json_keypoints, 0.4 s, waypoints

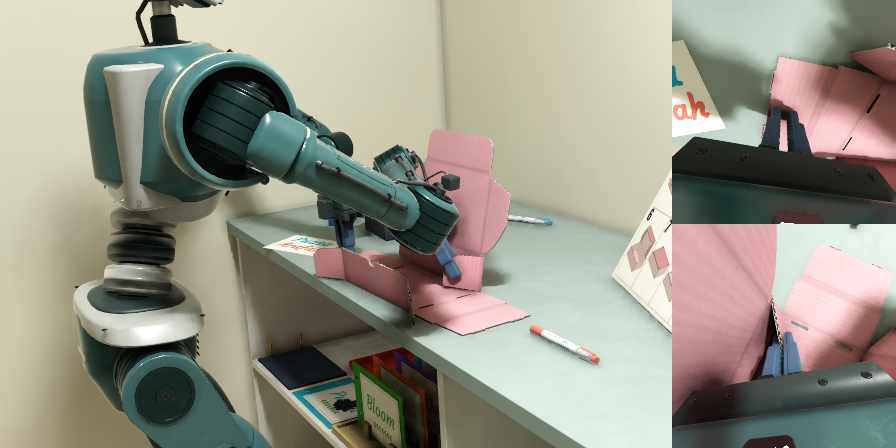R 466 -66 839, 26 -45 -85, -75 -65 10, 2. L 394 223 815, 1 -10 -100, 8 -99 10, 11. Base. Camera -323 -1408 1338, 38 89 -25, 91 -41 -8
{"right": {"points": [433.8, -12.1, 941.1, 474.0, -58.5, 837.4, 457.1, -72.9, 839.7]}, "left": {"points": [392.3, 234.6, 934.8, 395.1, 207.8, 816.9, 392.6, 238.1, 813.9]}, "base": [0.0, 0.0, 0.000]}

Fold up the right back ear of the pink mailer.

{"right": {"points": [441.2, -8.0, 939.5, 478.2, -56.1, 835.3, 459.9, -69.8, 837.7]}, "left": {"points": [392.0, 235.1, 927.9, 394.3, 207.3, 810.2, 391.9, 237.4, 806.9]}, "base": [-0.1, -0.1, 0.000]}
